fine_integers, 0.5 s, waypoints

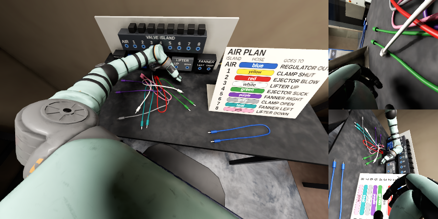R 363 -271 292, 33 -9 -94, 25 97 0, 13, tips 14 22 90, 14 58 91, 5 36 62. L 577 233 22, 48 -23 -85, 43 90 0, 21, tips 14 -16 90, 14 -63 91, 5 -36 62. Base. Head 30 56. Camera 100 35 536, 41 28 -87, 50 -87 -5
36282,-27100,29176,3494,27689,-626,1299,1380,2153,9023,1414,5776,9143,506,3649,6236,57707,23269,2222,5652,25269,-1688,2058,1355,-1643,9024,1351,-6283,9144,486,-3640,6245,0,0,0,5220,9772

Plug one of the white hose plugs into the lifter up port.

36279,-27102,29174,3491,27689,-627,1281,1409,2198,8975,1365,5771,9146,553,3636,6199,56671,22705,2686,6584,25300,-1711,1759,1355,-1843,9024,1351,-6083,9144,470,-3646,6203,-1,3,-4,5218,9772
